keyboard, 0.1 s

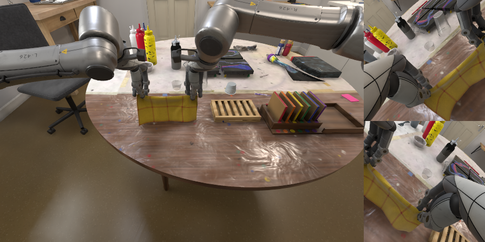R 37 311 469, 0 100 -9, -17 9 98, 0, tips 18 47 132, 28 58 135, 6 58 134, -11 55 132. L -136 310 473, 0 100 -9, -20 -9 -98, 0, tips 19 -52 132, 26 -63 137, 5 -58 135, -11 -53 131. Base. Head 5 42. Camera 411, 0 67 74, 100 0 0

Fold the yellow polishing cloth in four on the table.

R> f3 w4 k1 L> f3 w4 k1
